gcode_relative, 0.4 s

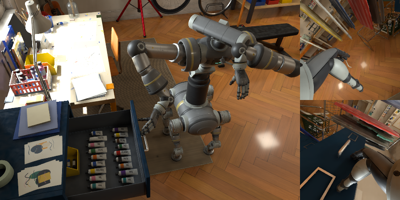R 523 -527 132, -1 -95 -31, 100 -1 0, 81, tips 13 -10 103, 18 89 104, 4 90 105, -10 91 102, -24 88 86. L 515 -36 275, -11 0 -99, -99 0 11, 81, tips 13 10 103, 18 -89 104, 3 -89 105, -11 -90 102, -24 -88 86. Camera 1322 -651 1081, -71 15 -69, 22 98 -1

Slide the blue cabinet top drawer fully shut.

T1 G91 G1 X-0.2 Y-41.2 Z-0.3 A-0.6 B0.2 C0.1 S80.6
